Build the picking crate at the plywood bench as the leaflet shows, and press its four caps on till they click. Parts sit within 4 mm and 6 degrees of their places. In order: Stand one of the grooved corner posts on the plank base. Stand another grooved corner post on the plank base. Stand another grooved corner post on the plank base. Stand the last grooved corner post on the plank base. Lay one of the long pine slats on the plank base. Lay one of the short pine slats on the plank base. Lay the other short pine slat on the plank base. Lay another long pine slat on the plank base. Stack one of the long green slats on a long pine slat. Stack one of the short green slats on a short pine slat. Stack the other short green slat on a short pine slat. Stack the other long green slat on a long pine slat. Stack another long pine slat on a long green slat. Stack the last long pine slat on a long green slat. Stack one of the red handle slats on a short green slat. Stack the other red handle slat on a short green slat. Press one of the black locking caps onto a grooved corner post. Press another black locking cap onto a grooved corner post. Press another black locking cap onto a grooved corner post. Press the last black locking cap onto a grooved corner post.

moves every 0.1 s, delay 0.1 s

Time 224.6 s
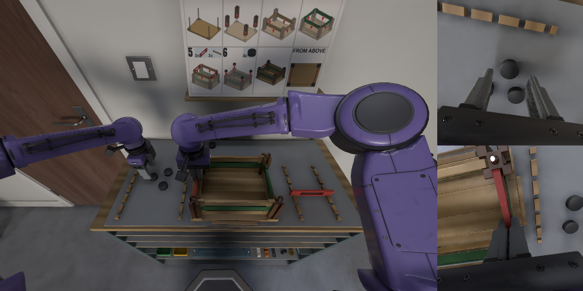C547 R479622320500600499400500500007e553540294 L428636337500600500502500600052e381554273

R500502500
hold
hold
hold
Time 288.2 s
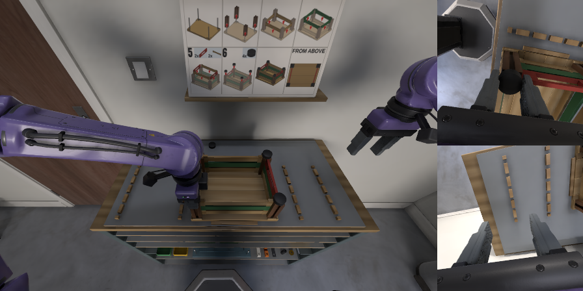C547 R603590322500600499400500501059e628563248 L479617299500600500501500600034e405528275

L499498500
hold
hold
L499499499
L499500499500500500514
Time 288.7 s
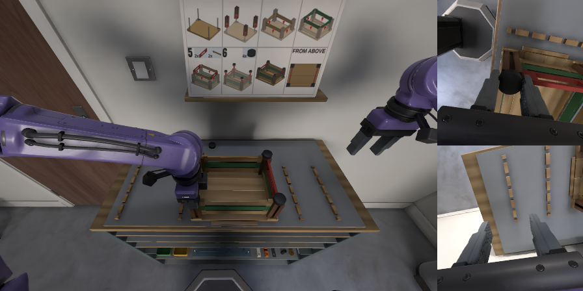C547 R603590322500600499400500501059e628563248 L478617299500600500502500600034e405528275

hold
hold
R500500499
hold
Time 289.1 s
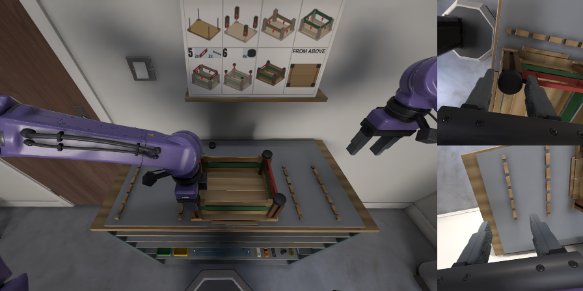C547 R603590322500600499400500501059e628563248 L478617299500600500502500600048e405528274

L500499500
L500495500
L500490500
L500485500
L500482500
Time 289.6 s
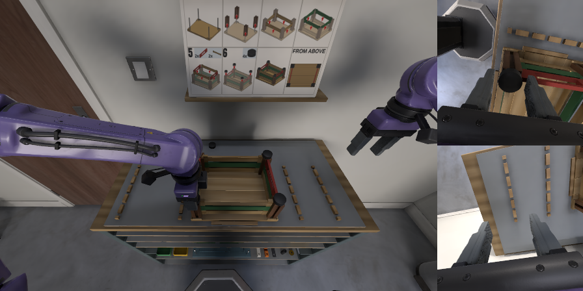C547 R603590322500600499400500501059e628563248 L478614299500600500502500600048e405528273

L501481500
L501484500
L500489500
L500494500
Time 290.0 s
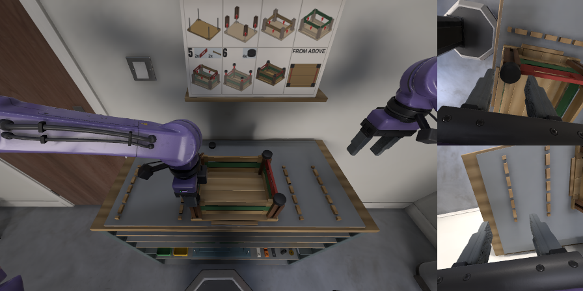C547 R603590322500600499400500501059e628563248 L479609299500600500502500600048e404526271

hold
L500499500
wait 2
L498500502500499500500
L495500505500499499500e494505501
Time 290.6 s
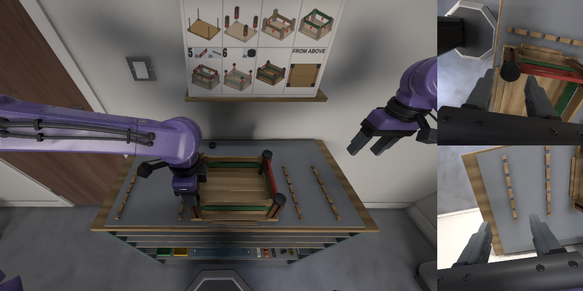C547 R603590322500600499400500501059e628563248 L478608299500600500501500600048e404526271

L491501510500498498500e489508500
L486502515500496497500e485510500
L481502521500495497500e482512498
L476502526500493496500e479514497
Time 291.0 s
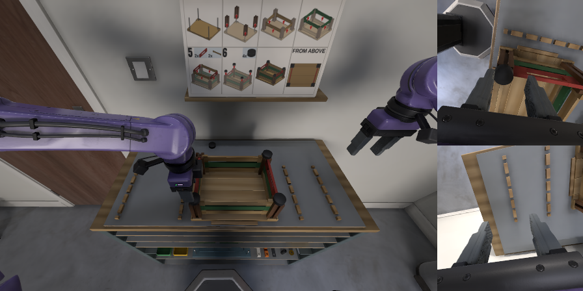C547 R603590322500600499400500500059e628563248 L474609304504600500497500600048e400529271

R500500500 L472503533501492495500e476517496
L468504539501491494504e475519497
L465506544501489493500e476521498
L464508547501488493500e478522499
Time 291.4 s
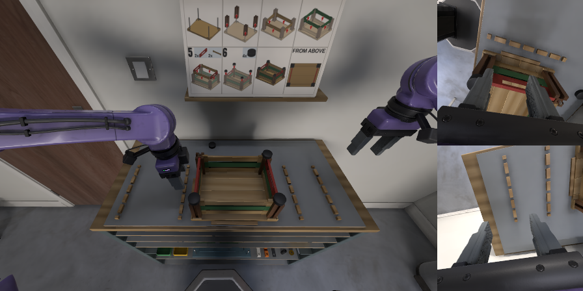C547 R603590322500600499400500501059e628563248 L465610316510600501488501599052e391535270

L465511550502487493500e483522502
L468514553502487493500e488521506
L474517554503487493500e494520510
L480520554503487492500e499519515
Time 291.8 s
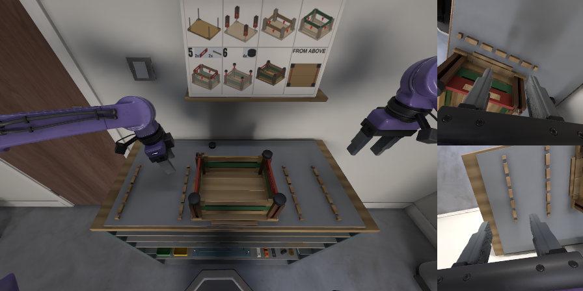C547 R603590322500600499400500501059e628563248 L454614333518598504473501596052e387542271

L487524551503487493500e504518518
L495527547503488494500e508517521
L505531542504488495500
L513533538504489495500
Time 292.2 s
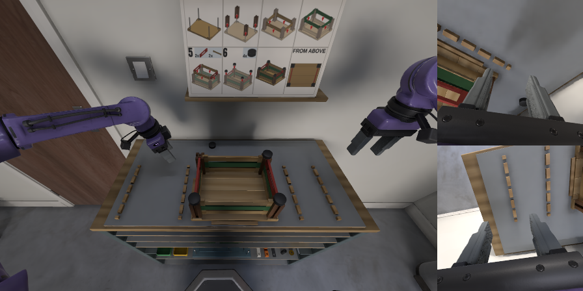C547 R603590322500600499400500501059e628563248 L451623349524596510460501591052e389548278

L520534536504489495500
L525532534503490495504
L528529532503490496500
L530525530503491496500
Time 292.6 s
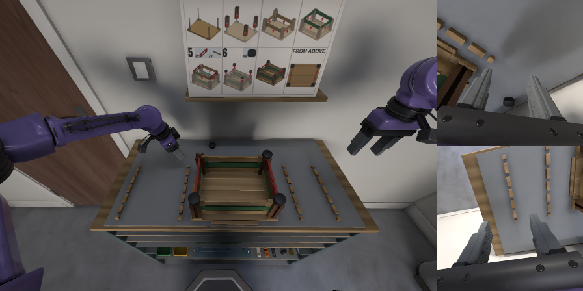C547 R603590322500600499400500501059e628563248 L458634360528595516449501586056e397553287

L531520527503491497497
L531515524503492497500
L531512521503493497500
L531511519502493497500
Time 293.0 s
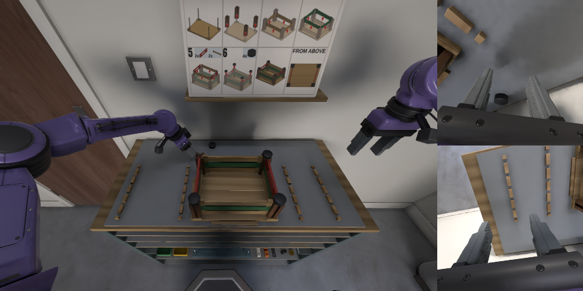C547 R603590322500600499400500501059e628563248 L467640369529593521441500581053e407557294

L531510518502494498500e526512513
L530508517502494498500
L528506515502495499500
L526504512502495499500
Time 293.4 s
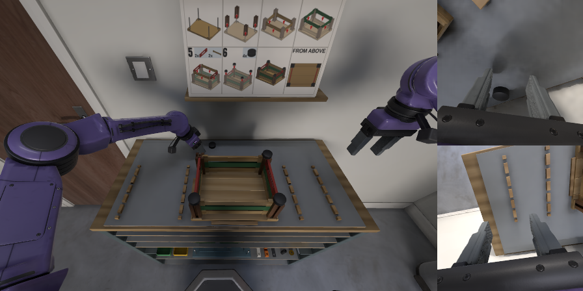C547 R603590322500600499400500501059e628563248 L477643376529592525435500576053e415560298

L520503508
L514501506501498499500
hold
L503500502
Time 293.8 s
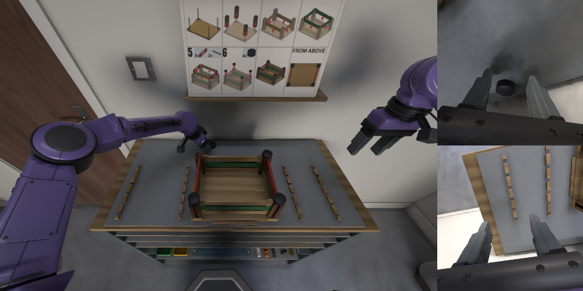C547 R603590322500600499400500501059e628563248 L482644378529592526433500574053e421562300

hold
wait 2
L502500501
L503501502
L507502505
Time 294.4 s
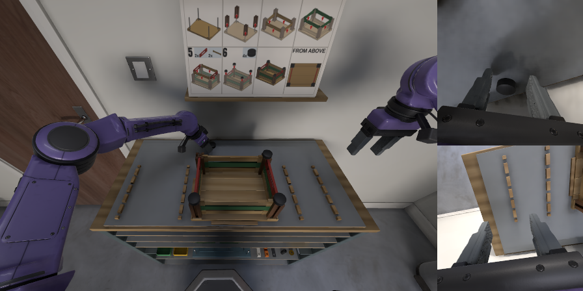C547 R603590322500600499400500501059e628563248 L482644378529592526433500574053e421562300

L509502507
L513502509500499500500
L513502511500499500503
L514503511
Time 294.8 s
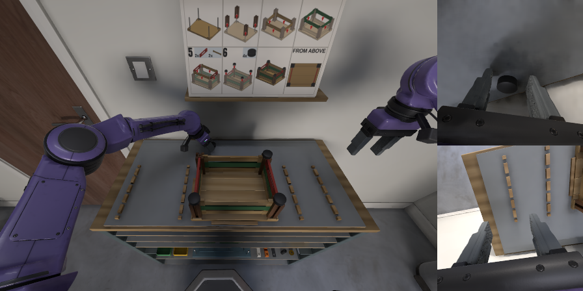C547 R603590322500600499400500501059e628563248 L486644380529592526433500574053e426565301

L512503510500500500496
L510502508
L507501505
hold
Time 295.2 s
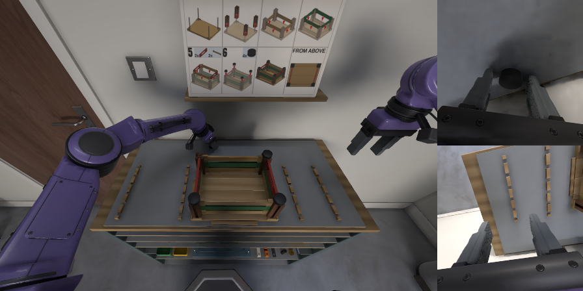C547 R603590322500600499400500501059e628563248 L490645384529592526433500574052e431568302

hold
hold
L500500500
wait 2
L499502501500500500492
L499503502500500500486
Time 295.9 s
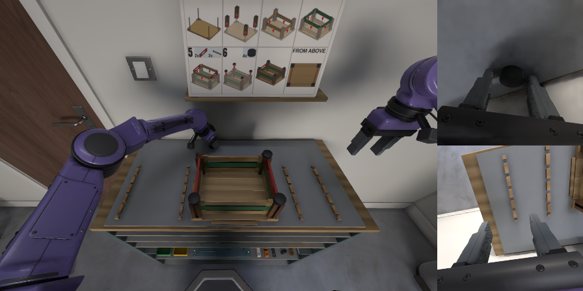C547 R603590322500600499400500501059e628563248 L490646384529592526433500574052e431569302

hold
hold
hold
hold
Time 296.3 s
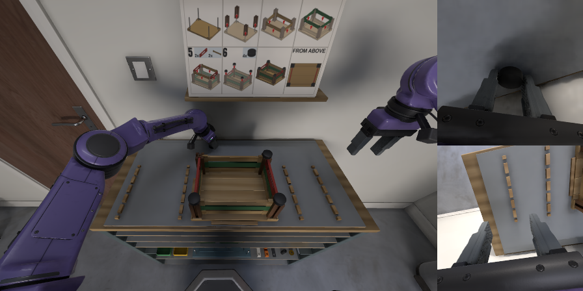C547 R603590322500600499400500501059e628563248 L490646384529592526433500574038e432569302

L500500500500500500462
hold
hold
hold
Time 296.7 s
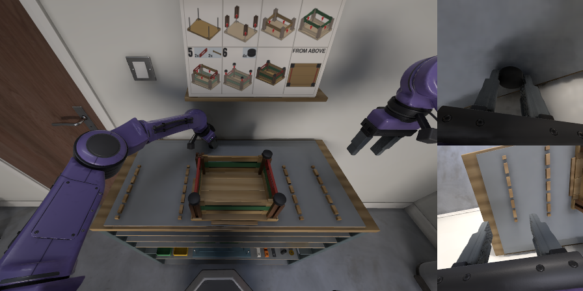C547 R603590322500600499400500501059e628563248 L490646385529592526433500574034e432569302

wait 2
L498498498
L495495497
L490493494500501500500
L486491491500502500500
L479492486500504500500
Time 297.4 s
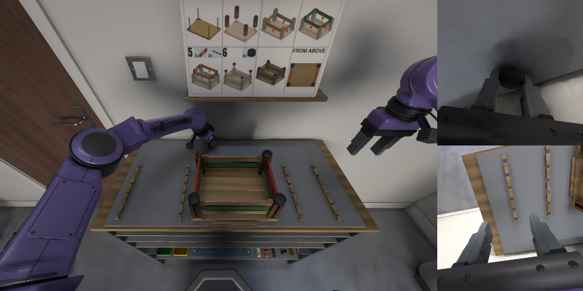C547 R603590322500600499400500501059e628563248 L488645383529592526433500574034e428567302

L473492482500506500500
L467493478500507500500e458487489
L463491476500509500500
L462485473499511500500
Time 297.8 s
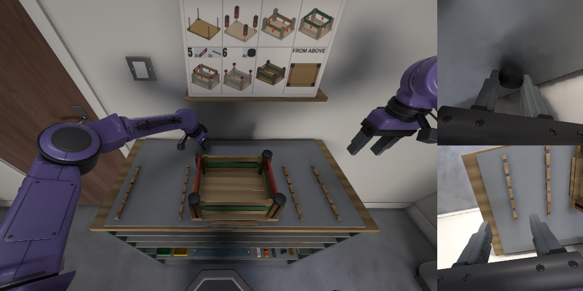C547 R603590322500600499400500501059e628563248 L479642377531592525438500578034e416562298

L462479471499513500500
L467470471499514500500
L471463472499516500500
L477456473499517500500
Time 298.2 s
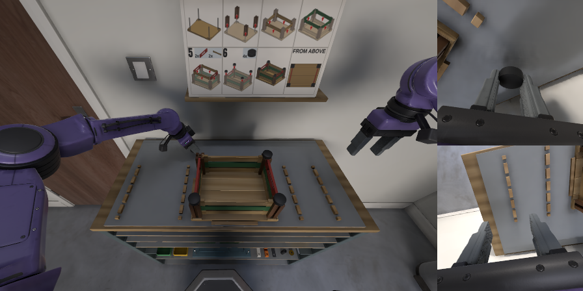C547 R603590322500600499400500500059e628563248 L467635368534592520450500586034e401557291

L481452473499517500500e472489477
L488452473499518500500
L494455473500518500500
L502462475500517500500
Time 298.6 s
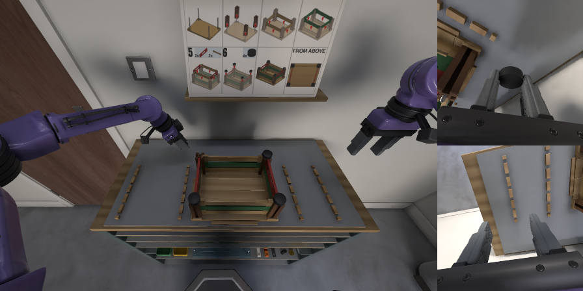C547 R603590322500600499400500501059e628563248 L461619359537592513468500595034e393552284

L509469476500516500500
L517477478499515500500
L524483479499515500500
L531489480499514500500
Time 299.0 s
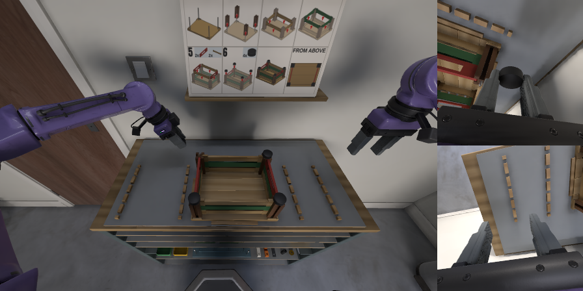C547 R603590322500600499400500501059e628563248 L464609351539592506485500599034e393549282

L535493481500513500500
L533496483500512500500
L528498485500510500500e511500509
L521502489500508500500
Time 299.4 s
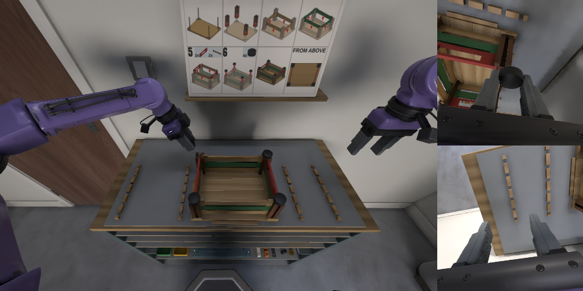C547 R603590322500600499400500501059e628563248 L475607345539592500501500600034e397548284

L515507493500505500500
L509511496
L504512499
L501511500
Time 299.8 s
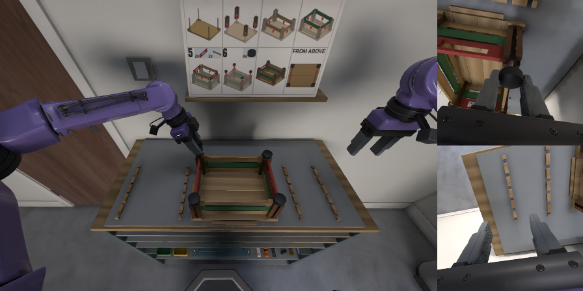C547 R603590322500600499400500500059e628563248 L480610343539592498506500600034e399549286

L500510500
hold
hold
L500501500
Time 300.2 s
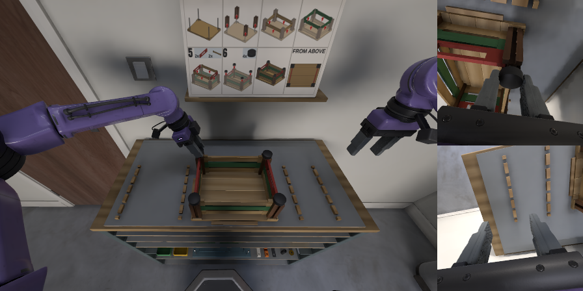C547 R603590322500600499400500501059e628563248 L480613343539592498506500600034e399550287

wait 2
L499501500
hold
L499502500
L499503500
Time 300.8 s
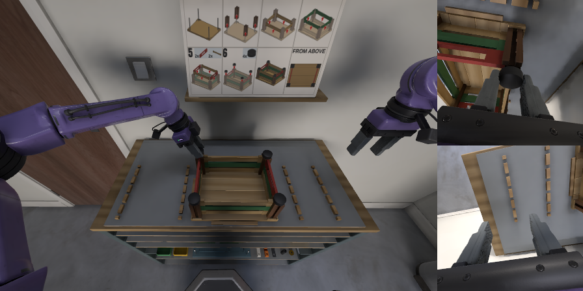C547 R603590322500600499400500501059e628563248 L480613343539592498506500600034e399550287

L500505500
L500505499
L500505499
L500505500
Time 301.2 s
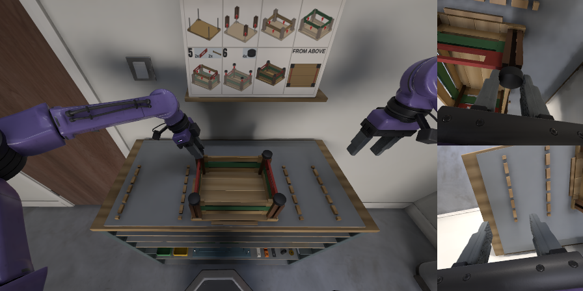C547 R603590322500600499400500501059e628563248 L480615343539592498506500600034e398551287

L500505500
L500505500
hold
hold
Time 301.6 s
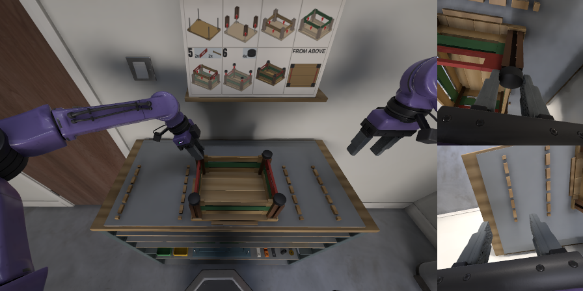C547 R603590322500600499400500501059e628563248 L480616343539592498506500600034e398551287

hold
L500503500
hold
L500505500
L500506500
L501507500
L501508500
L501508501
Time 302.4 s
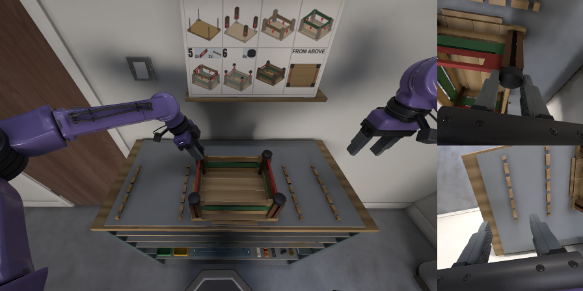C547 R603590322500600499400500501059e628563248 L480616343539592497506500600034e399552288

L501509501
L501510501
hold
hold
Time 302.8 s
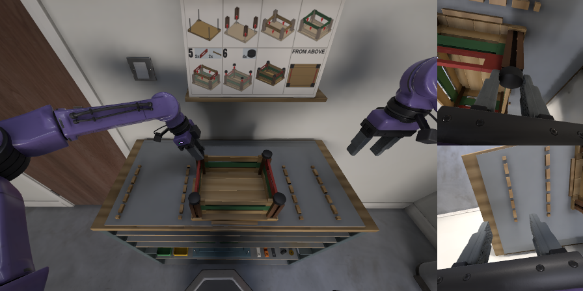C547 R603590323500600499400500501059e628563248 L480616344539592498506500600034e399552288

L501508500
L501506500
L500504500
L500501500
L500500500
L500498500
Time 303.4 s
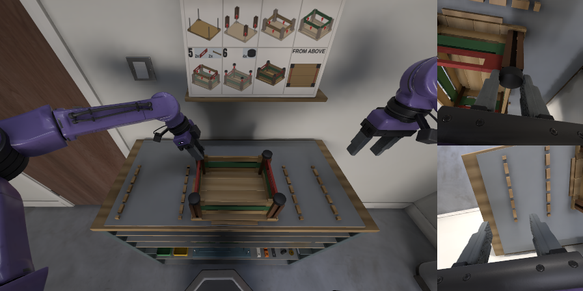C547 R603590322500600499400500501059e628563248 L480616343539592497506500600034e399551287

hold
L499497501
hold
R499500500
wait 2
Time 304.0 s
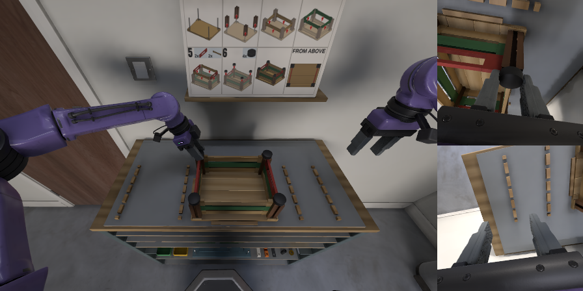C547 R603590322500600499400500501059e628563248 L480616343539592497506500600034e399551287

R500500500
hold
L499497500500500500514
hold
hold
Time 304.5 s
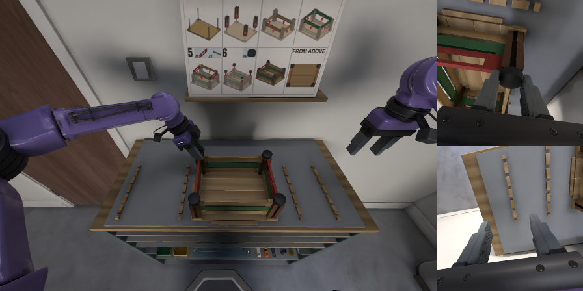C547 R603590322500600499400500500059e628563248 L480616343539592497506500600048e398551287

L500500500
R500500499 L500498500
L499495500
L497489500
